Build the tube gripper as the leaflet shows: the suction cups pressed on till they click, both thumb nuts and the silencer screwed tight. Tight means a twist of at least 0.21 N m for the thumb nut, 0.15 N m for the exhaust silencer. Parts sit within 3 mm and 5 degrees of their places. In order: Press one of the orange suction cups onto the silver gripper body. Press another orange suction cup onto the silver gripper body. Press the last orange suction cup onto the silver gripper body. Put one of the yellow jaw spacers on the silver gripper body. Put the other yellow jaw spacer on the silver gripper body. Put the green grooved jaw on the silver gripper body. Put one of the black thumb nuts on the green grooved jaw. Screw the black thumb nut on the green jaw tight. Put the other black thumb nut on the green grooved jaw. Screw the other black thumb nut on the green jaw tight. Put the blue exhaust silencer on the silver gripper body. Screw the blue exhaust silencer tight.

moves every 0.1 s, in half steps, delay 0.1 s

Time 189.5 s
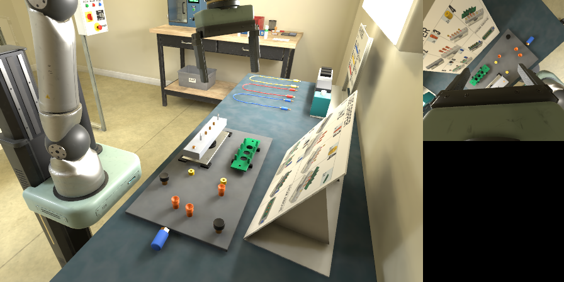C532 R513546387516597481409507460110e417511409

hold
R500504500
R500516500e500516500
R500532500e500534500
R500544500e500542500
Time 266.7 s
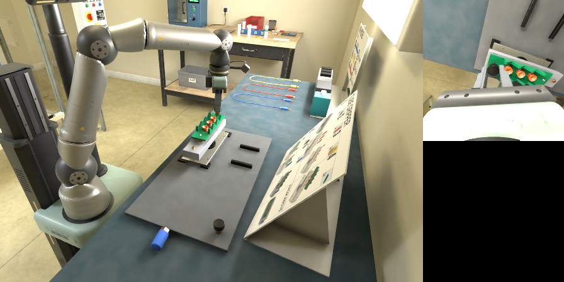C532 R510603466500600500499500400026e429540427

R500500500500598500500
R500500500500608500500
R500500500500608500500
R500500500500608500500
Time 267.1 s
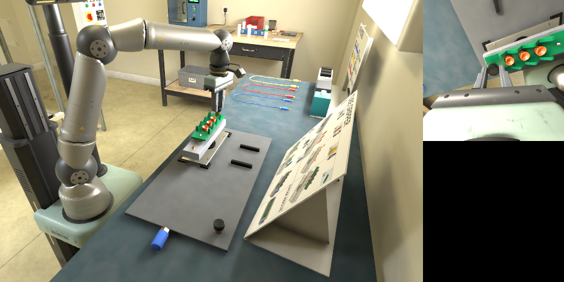C532 R510603466500600500432500427026e429540428

R500500500500606500500
R500500500500608500500e495500514
R500500500500608500500
R500500500500606500500
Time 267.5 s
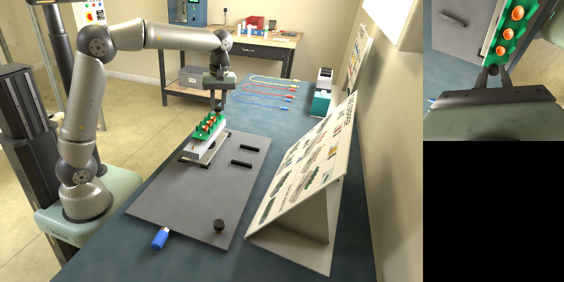C532 R510603466500600500400500501026e428540430

R500500500500608500500
R500500500500608500500
R500500500500608500500
R500500500500608500500
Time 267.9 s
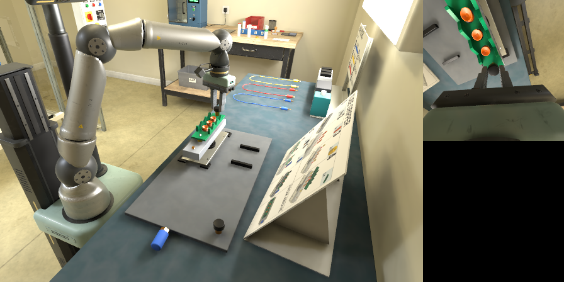C532 R510603466500600500433500575026e427540431

R500500500500608500500e495502514
R500500500500606500500
R500500500500606500500
R500500500500608500500
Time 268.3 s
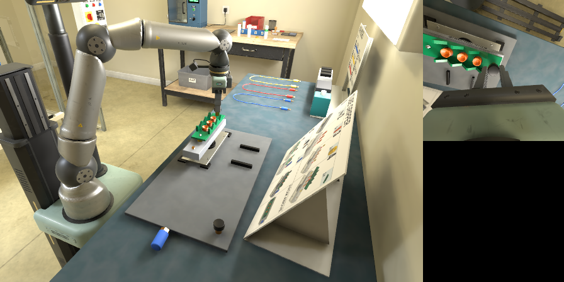C532 R510603466500600500510500600026e426541434

R500500500500608500500
R500500500500608500500
R500500500500608500500e495502516
R500500500500606500500
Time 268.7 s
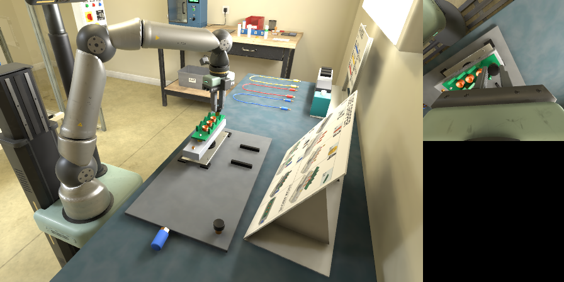C532 R510603466500600500581500559026e425541435

R500500500500608500500
R500500500500608500500
R500500500500608500500
R500500500500608500500
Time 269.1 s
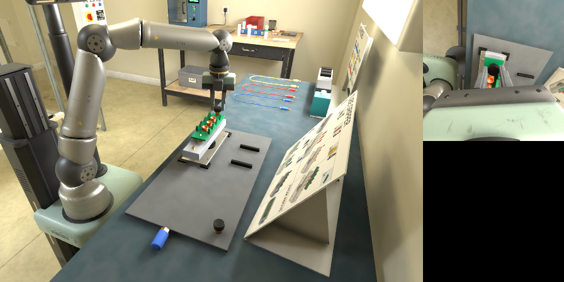C532 R510603466500600500600500491026e424542438

R500500500500606500500e493506520
R500500500500606500500
R500500500500584500500
R500500500500540500500
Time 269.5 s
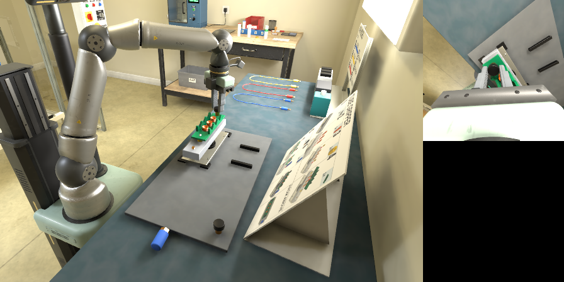C532 R510603466500600500554500416026e423543442

hold
hold
R500500500500500500510
hold
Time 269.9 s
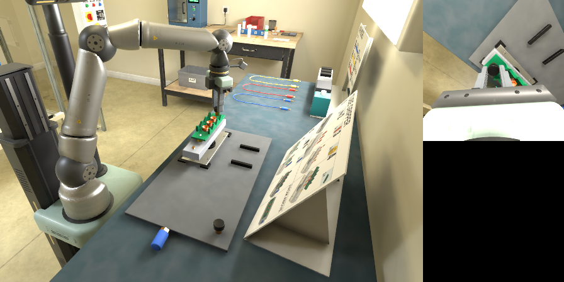C532 R510603466500600500545500411026e423543443

hold
hold
R500500500500492500500
R500500500500454500500
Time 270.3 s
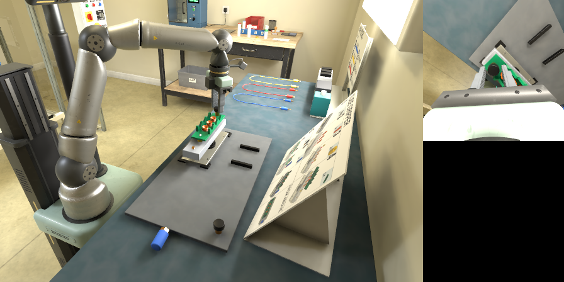C532 R510603467500600500546500411036e423543443

R501500498500412500500
R500500500500396500500
R500500500500394500500
R500500500500392500500
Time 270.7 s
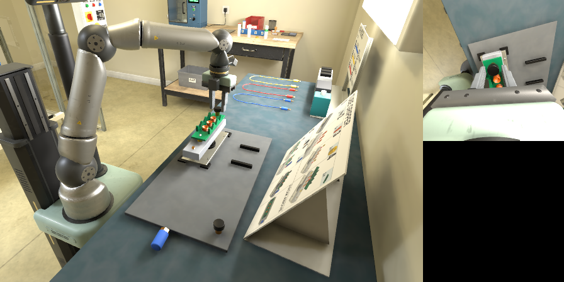C532 R510603466500600500591500458036e424542440

R500500500500392500500e502498491
R500500500500394500500
R499500502500394500500
R500500500500392500500
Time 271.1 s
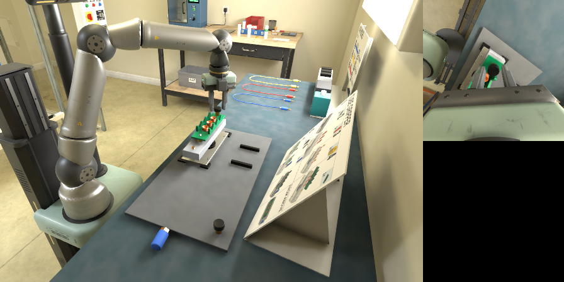C532 R510604467500600500596500529036e425541437

R500500500500392500500
R500500500500392500500
R500500500500394500500
R500500500500394500500
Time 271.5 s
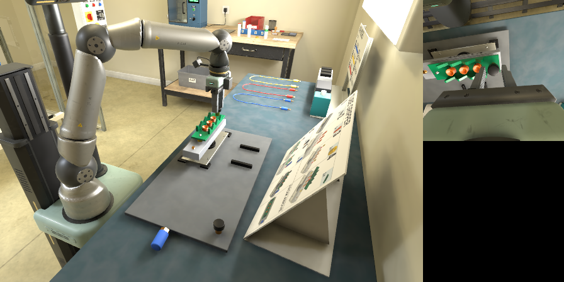C532 R510603466501600500543500590036e426541434

R500500500500392500500
R500500500499392502500e503500500
R500500500499394502500
R500500500500392500500
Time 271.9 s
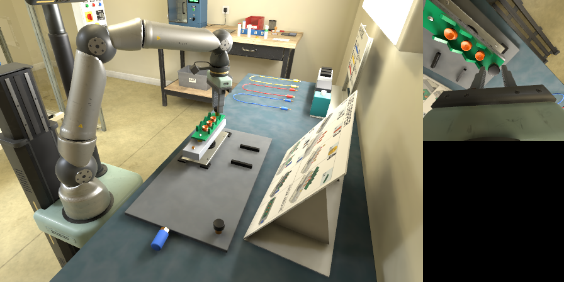C532 R510603466500600500453500588036e427541432

R501500498501392498500
R500500500500394500500
R500500500498394499500
R500500500500392500500
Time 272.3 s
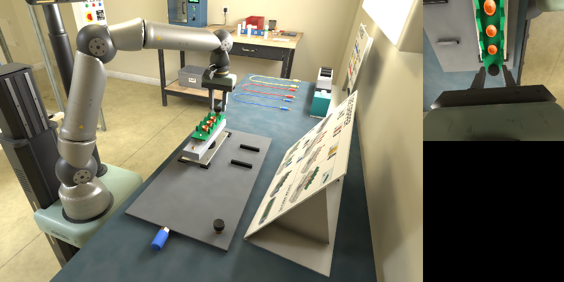C532 R510603466500600500403500525036e427540430

R500500500500392500500
R502500501500394500500
R499500502500394500500e501500498
R500500500500392500500
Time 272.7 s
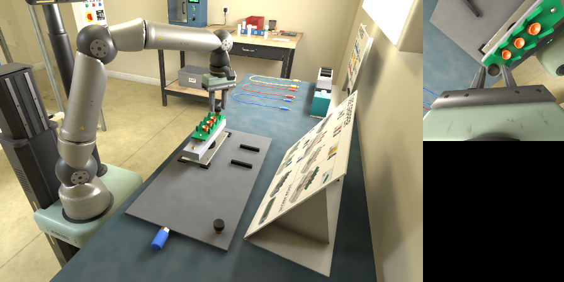C532 R510603466500600500411500454036e429540428

R500500500500392500500
R501500498500394500500
R500500500500400500500
R500500500501438498500
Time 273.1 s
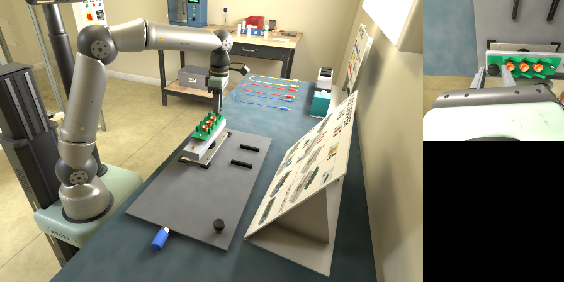C532 R510604466500600500474500403036e429540427

hold
R499498502500498500500
R500500500500500500478
hold
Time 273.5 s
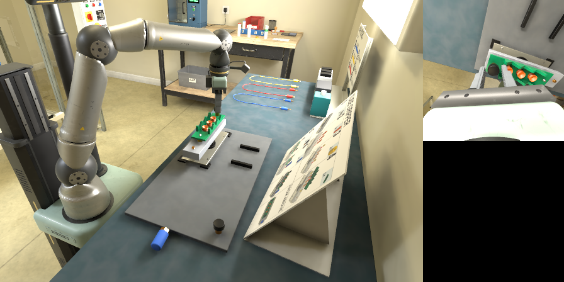C532 R510603467500600500501500400036e429540426

hold
hold
R500500500500508500500
R500500500500546500500
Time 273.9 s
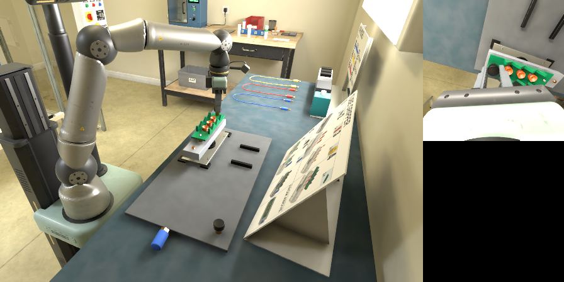C532 R510604466500600500500500400026e429540426

R500500500500588500500
R500500500500604500500
R500500500500608500500e495502514
R500500500500608500500
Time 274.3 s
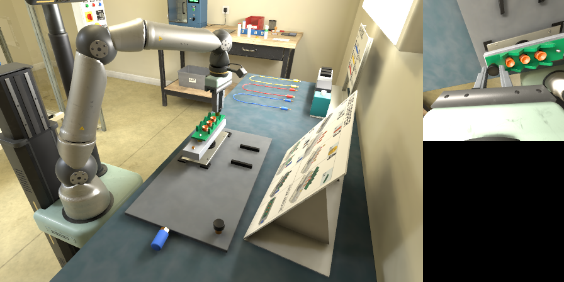C532 R510604466500600500440500420026e429540427

R500500500500608500500
R500500500502608501500
R500500500502606501500
R502500501500608500500
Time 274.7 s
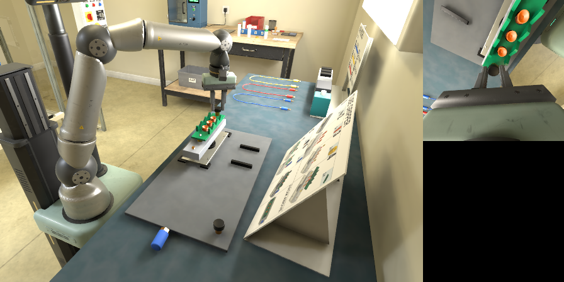C532 R510604466500600500400500491026e428540429

R502500501500608500500
R502500501500606500500
R502500501500608500500e495500514
R502500501500608500500
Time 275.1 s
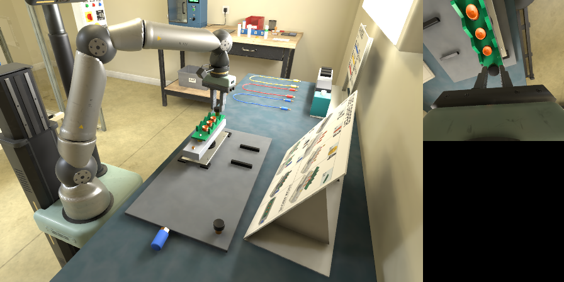C532 R510604466500600500426500568026e427541431

R502500501500608500500
R502500501501608498500
R502500501501608498500
R503500500500608500500
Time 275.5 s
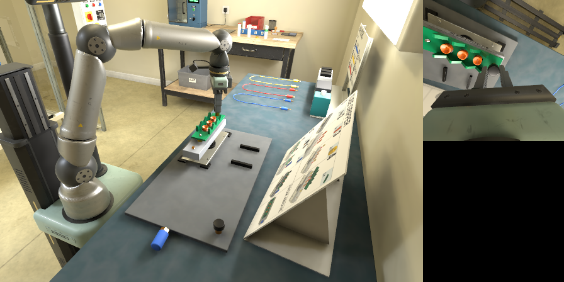C532 R510604466500600500501500600026e426541433

R503500500500606500500e495504514
R503500500501606498500
R503500500501608498500
R501500498500608500500
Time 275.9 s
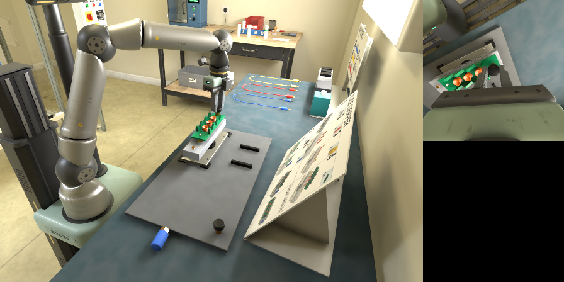C532 R510604467500600500574500567026e425541435

R501500498500608500500
R501500498500608500500e492502517
R501500498500608500500
R501500498498608499500
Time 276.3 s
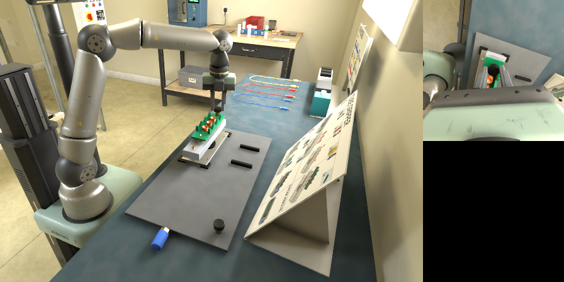C532 R510604467500600500599500490026e425542438

R501500498498608499500
R500500500500608500500
R500500500500598500500
R500500500500560500500
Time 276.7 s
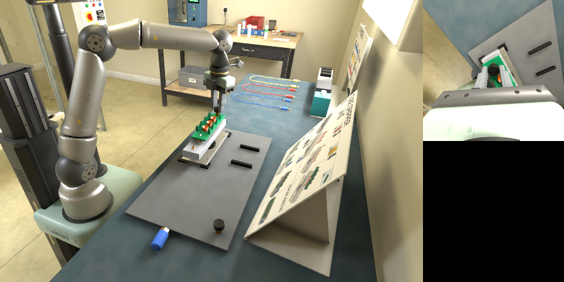C532 R510604467500600500560500420026e423542441

R500500500500520500500
hold
hold
R500500500500500500510
hold
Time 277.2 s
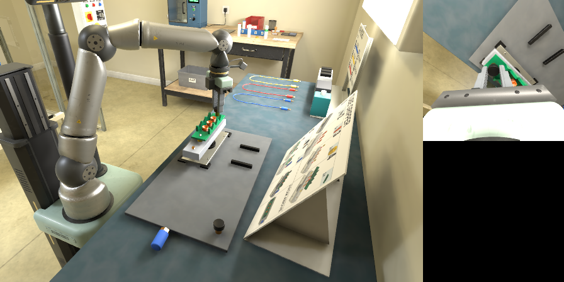C532 R510604467500600500545500411026e423543442

hold
hold
R500500500500476500500
R500500500500430500500e502500494
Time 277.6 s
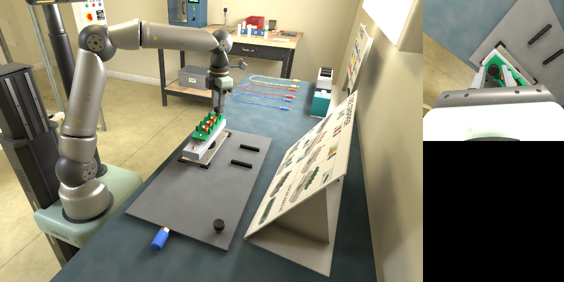C532 R510604467500600500547500412036e423543442

R500500500500402500500
R500500500500394500500
R501498498500392500500
R500500500500392500500
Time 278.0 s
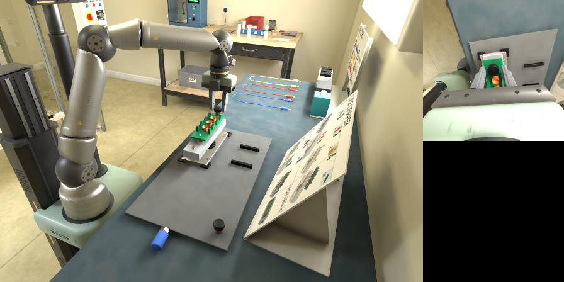C532 R511604466500600500594500467036e424542440

R500500500500392500500
R500500500500394500500
R500500500500394500500
R500500500500392500500
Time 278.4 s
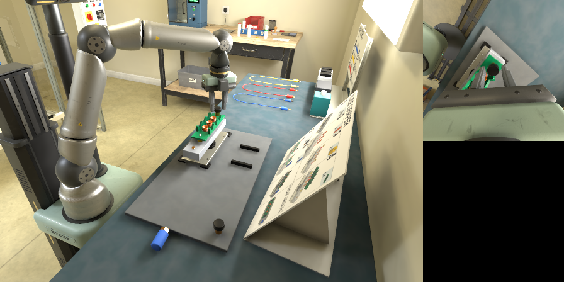C532 R511604466500600500588500547036e425541436

R500500500500392500500e501498496
R500500500500394500500
R499500502500392500500
R501500498500392500500
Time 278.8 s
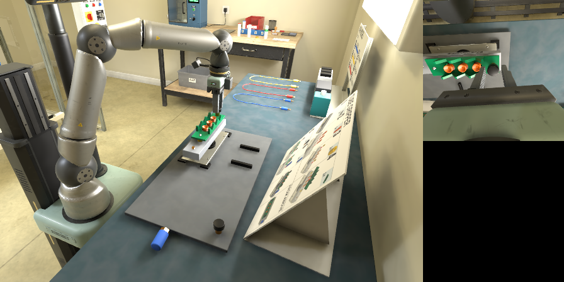C532 R510604467500600500524500597036e426541435

R500500500500392500500
R500500500500394500500
R500500500500394500500
R500500500500392500500
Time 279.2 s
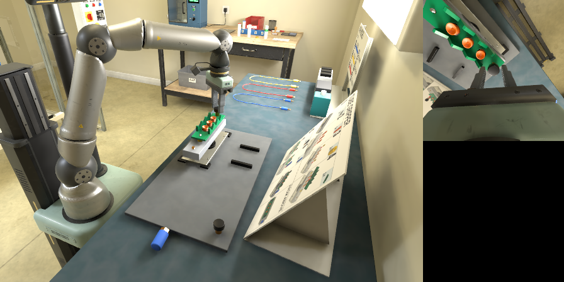C532 R510604466500600500445500583036e427541432

R500500500500392500500
R500500500500392500500e501500498
R500500500500394500500
R500500500500392500500
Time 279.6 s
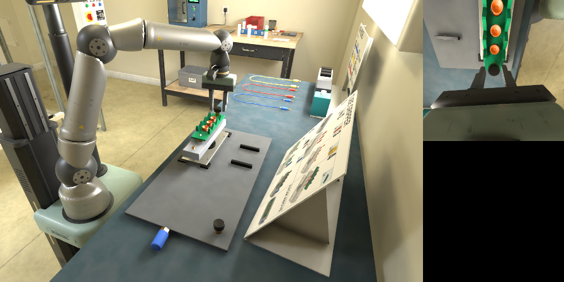C532 R510604467500600500401500515036e428541430

R501500498500392500500
R500500500500392500500
R500500500500394500500
R500500500501394498500
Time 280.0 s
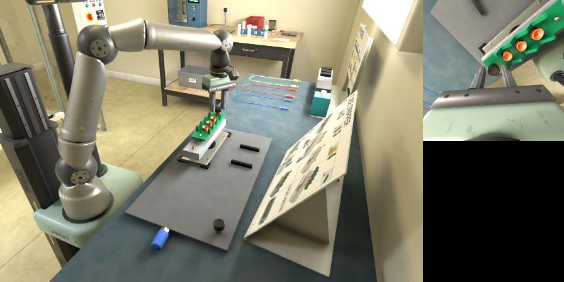C532 R511604466500600500417500445036e429540429

R499500502501392498500
R500500500500392500500
R500500500500418500500
R500500500500462500500
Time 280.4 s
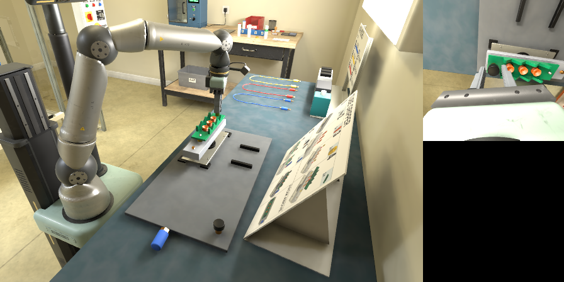C532 R511604466500600500492500400036e429540426

hold
hold
R500500500500500500478
hold
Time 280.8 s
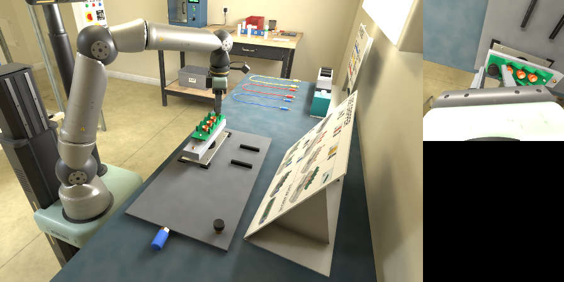C532 R511604466500600500501500400036e430540426

hold
hold
R500500500500526500500e496500509
R500500500500570500500
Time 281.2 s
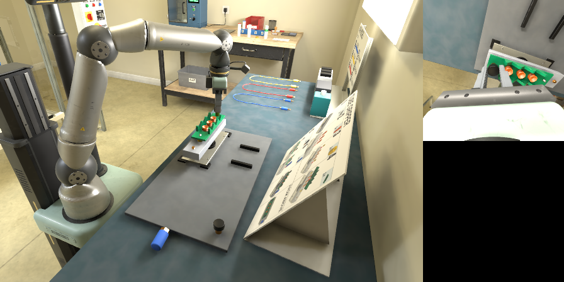C532 R511604466500600500499500400026e430540426

R500500500500598500500
R500500500500606500500
R500500500500608500500
R500500500500608500500
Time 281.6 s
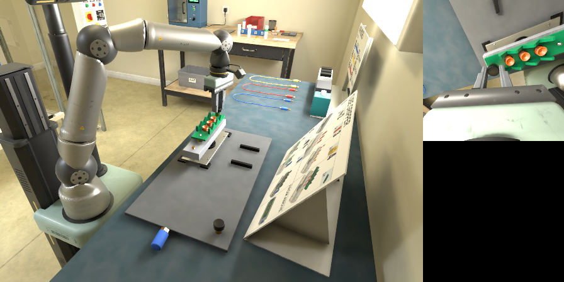C532 R510604466500600500432500427026e429540428

R500500500500608500500
R502500501500606500500
R502500501500606500500
R502500501500608500500e495502514
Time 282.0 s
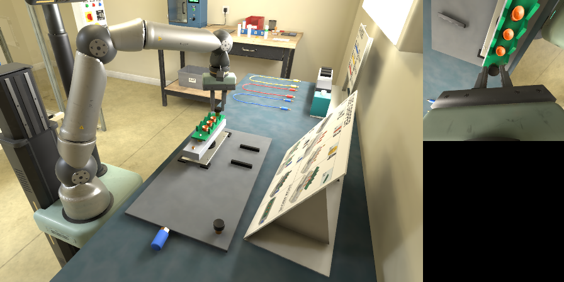C532 R510604466500600500400500501026e428540429

R502500501500608500500
R502500501500608500500
R502500501500608500500
R502500501500608500500
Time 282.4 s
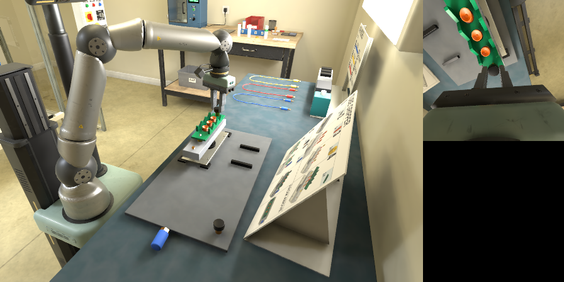C532 R510604466500600500434500575026e427541431

R502500501500608500500
R502500501500606500500
R502500501501606498500e494502515
R503500500501608498500
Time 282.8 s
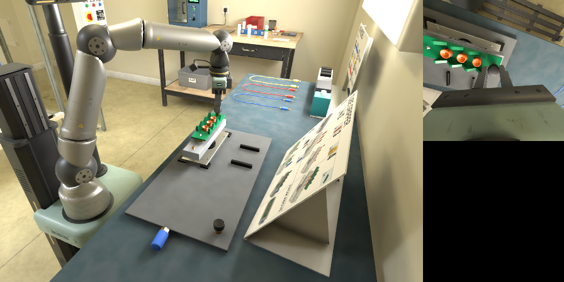C532 R510604466500600500511500599026e427541433

R503500500500608500500
R503500500500608500500
R503500500500608500500
R503500500500608500500
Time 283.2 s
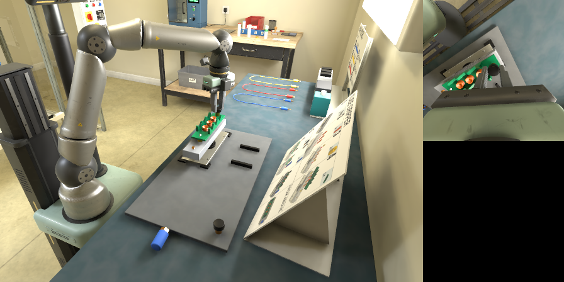C532 R510604467500600500581500559026e425541436

R501500498498608499500
R501500498498608499500
R501500498500608500500e493504520
R501500498500608500500
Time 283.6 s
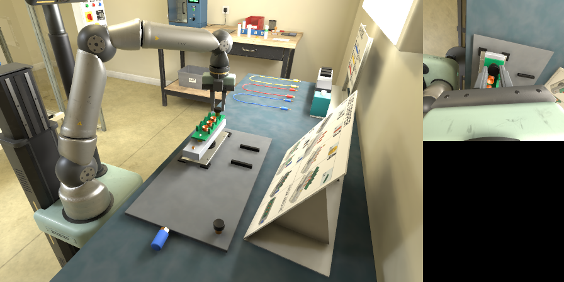C532 R510604467500600500598500479026e425542438

R500500500500606500500
R500500500500606500500
R500500500500582500500
R500500500500540500500
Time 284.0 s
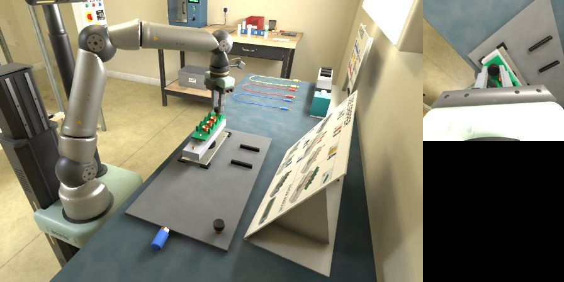C532 R511604467500600500553500415026e423543442

hold
hold
R500500500500500500510
hold
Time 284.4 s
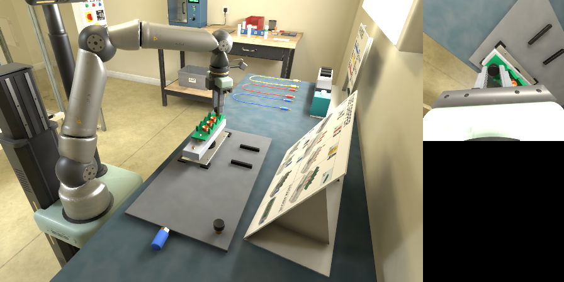C532 R511604467500600500545500410027e423543443

hold
hold
R500500500500492500500
R500500500500452500500
R500500500500412500500
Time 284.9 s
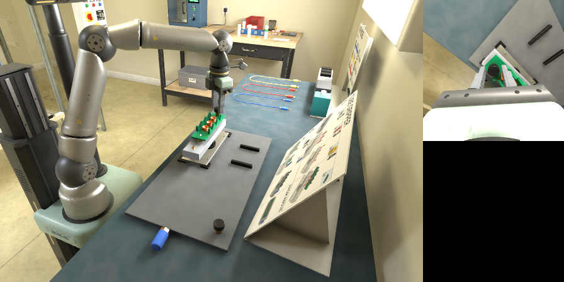C532 R511604467500600500547500412036e423543442

R501498498500396500500
R500500500500392500500
R500500500500392500500e502498491
R500500500500394500500
